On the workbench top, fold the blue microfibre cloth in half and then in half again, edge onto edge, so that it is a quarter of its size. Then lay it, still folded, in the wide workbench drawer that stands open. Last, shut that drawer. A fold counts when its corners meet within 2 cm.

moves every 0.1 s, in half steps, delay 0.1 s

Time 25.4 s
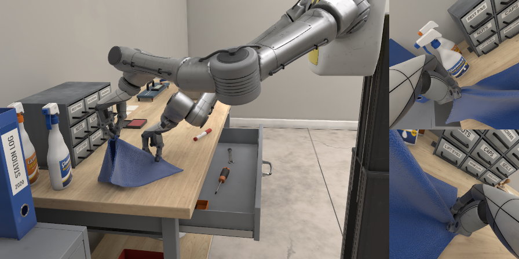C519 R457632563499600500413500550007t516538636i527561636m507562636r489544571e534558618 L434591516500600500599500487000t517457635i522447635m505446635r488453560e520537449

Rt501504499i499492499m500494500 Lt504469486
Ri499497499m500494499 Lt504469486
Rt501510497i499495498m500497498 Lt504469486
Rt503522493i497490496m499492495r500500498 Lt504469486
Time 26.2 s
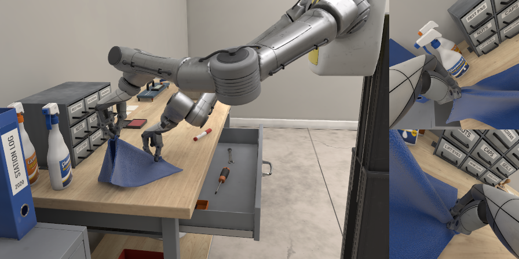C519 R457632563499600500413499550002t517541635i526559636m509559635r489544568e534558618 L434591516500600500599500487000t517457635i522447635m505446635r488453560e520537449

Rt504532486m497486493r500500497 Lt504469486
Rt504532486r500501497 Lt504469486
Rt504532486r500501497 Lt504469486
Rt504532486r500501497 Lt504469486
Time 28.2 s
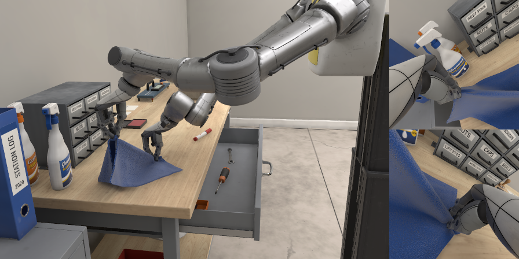C519 R456631564499600500412500548001t517541635i528558636m506559636r489546560e534557620 L434591516500600500599500487000t517457635i522447635m505446635r488453560e520537449

R490458525500490500500t504532486 Lt504469486
R485450529500486500500t504532486e482466539 Lt504469486
R484446532500484500500t504532486 Lt504469486
R484444532499484498500t504532486 Lt504469486
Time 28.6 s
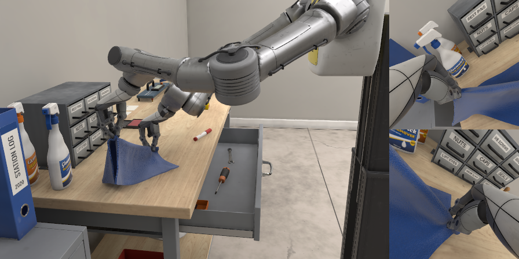C519 R453620570499600500408499538001t517542635i528558636m506559636r489546560e531552630 L434591516500600500599500487000t517457635i522447635m505446635r488453560e520537448

R484444532499484498500t504532486 Lt504469486
R484444532500484500500t504532486 Lt504469486
R483444534500486500500t504532486 Lt504469486
R485444533500486500500t504531486e490458536 Lt504469486
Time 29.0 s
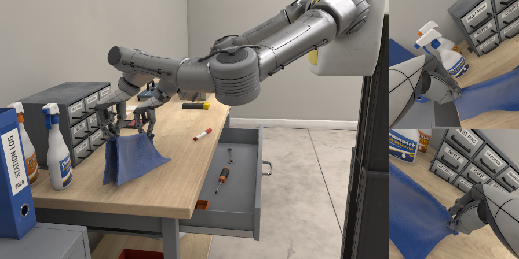C519 R449610576500600500404500529001t517542635i528558636m506559636r489546560e529545639 L434591516500600500599500487000t517457635i522447635m505446635r488453560e520537448

R485444533500484500500t504531486 Lt504469486
R482444532500484500500t504531486 Lt504469486
R484448532499486498500t504531486 Lt504469486
R488454526499488498500t504531486 Lt504469486
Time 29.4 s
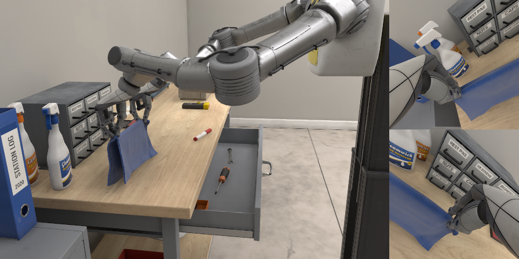C519 R445597583500600500401500517000t517542635i528558636m506559636r489546560e528536646 L434591516500600500599500487000t517457635i522447635m505446635r488453560e520538448

R491466522500492500500t504531486 Lt504469486
R494474519500494500500t504531486 Lt504469486
R497482516500496500500t504531486 Lt504469486
Rt504531486 Lt504469486
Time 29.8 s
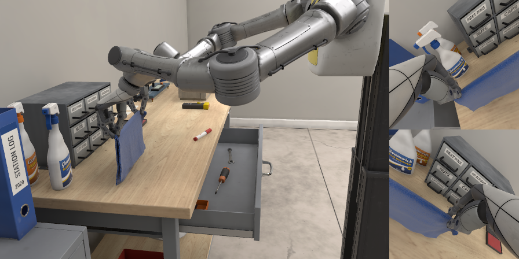C519 R443593585500600500401500512000t517542635i528558637m506559636r489546560e528533650 L434591517500600501599500487000t517457635i522447635m505446635r488453560e520538449

Rt504531486 Lt504469486
Rt504531486 Lt504469486
Rt504531486 Lt504469486
Rt504531486 Lt504469486
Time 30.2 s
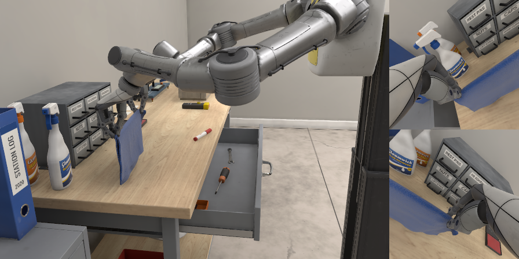C519 R443593585500600500401500512000t517542635i528558637m506559636r489546560e528533650 L434591517500600501599500487000t517457635i522447635m505446635r488453560e520538449

Rt504531486 Lt504469486
Rt504531486 Lt504469486
Rt504531486 Lt504469486
Rt504531486 Lt504469486
